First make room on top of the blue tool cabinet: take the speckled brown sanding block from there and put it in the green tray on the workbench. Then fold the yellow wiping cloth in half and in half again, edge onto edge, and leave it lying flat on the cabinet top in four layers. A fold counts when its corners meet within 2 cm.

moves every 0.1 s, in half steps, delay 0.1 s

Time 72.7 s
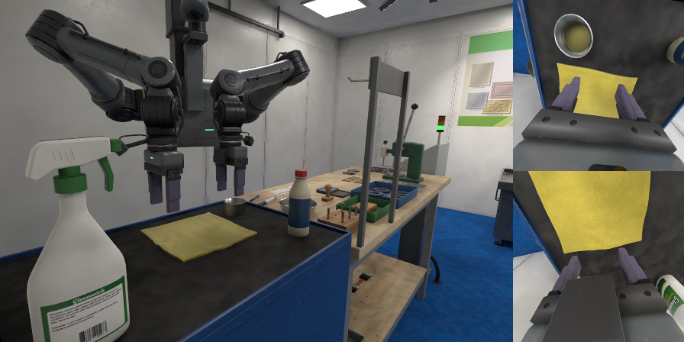C510 R448552405500600501570501429073e383454425 L482552440500600500571500430065e529457492

R508550498500500498494e515522493 L486548482498500500500
R506546499 L489542484
R502538500 L489536488e483516487
R500522500 L493520495
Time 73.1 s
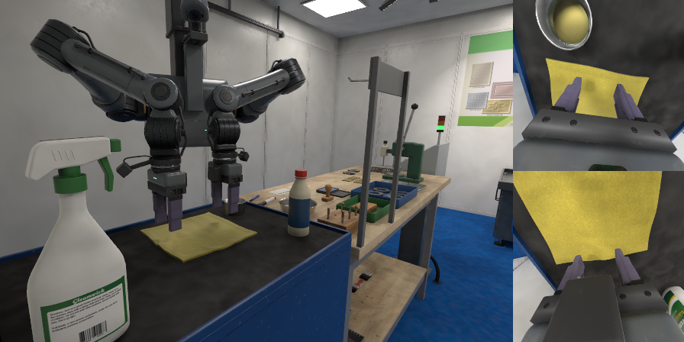C510 R449563405500600501570501429060e386459423 L479562436500600500571500430060e525464487

L498504498
hold
hold
R500504500500498500500 L502508500
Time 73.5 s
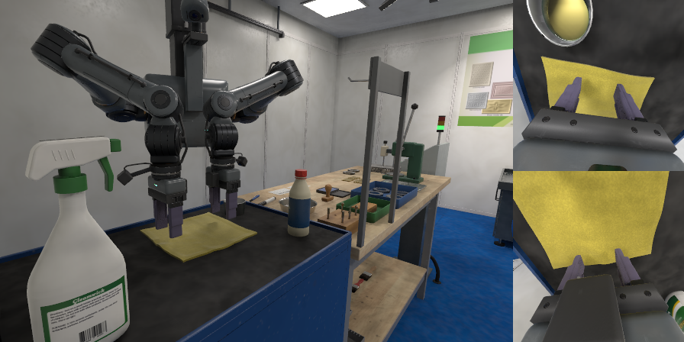C510 R449566405501600501570501429060e386461422 L478565435500600499571500430060e524465487

R500510502e499514494 L502514500
R500514502 L502518500
R500516502e499522494 L500520500500498500500
R500516502 L500520502
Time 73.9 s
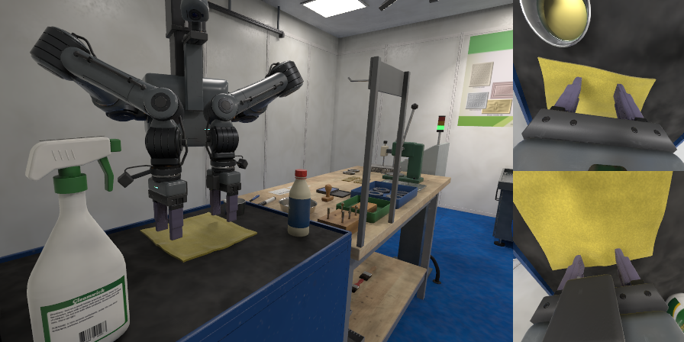C510 R449567405501600501571501429060e386463422 L478567435500600499571500430060e524466486

R498514502 L502516502
R500506500
hold
L500500500
